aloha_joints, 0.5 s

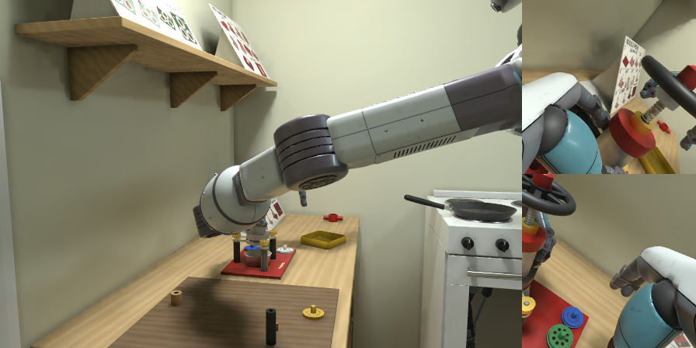R joints 82 65 -75 107 49 -45 41, 756 -315 195, 17 4 -98, 96 22 17, 119, tips 21 -14 152, 30 130 154, 6 130 154. L joints 92 20 -107 58 4 44 146, 786 -128 151, -53 -78 -34, -83 56 0, 43, tips 22 -25 153, 30 -88 155, 6 -89 154. Torso joints 520. Base. Camera 281 1089 457, 37 -92 -12, -93 -37 -1
[1.608, 0.347, -1.867, 1.004, 0.062, 0.760, 2.555, 0.36, 0.022, -0.025, 0.153, 0.030, -0.088, 0.155, 0.006, -0.089, 0.154, 1.430, 1.132, -1.315, 1.860, 0.848, -0.794, 0.720, 1.00, 0.021, -0.014, 0.152, 0.030, 0.130, 0.154, 0.006, 0.130, 0.154, 0.520, 0.000, 0.000, 0.000]

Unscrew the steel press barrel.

[1.576, 0.450, -1.804, 1.224, 0.108, 0.445, 2.521, 0.23, 0.025, -0.060, 0.143, 0.029, -0.064, 0.148, 0.006, -0.077, 0.151, 1.430, 1.132, -1.315, 1.859, 0.849, -0.793, 0.719, 1.00, 0.021, -0.013, 0.152, 0.030, 0.130, 0.154, 0.006, 0.130, 0.154, 0.520, 0.000, 0.000, 0.000]
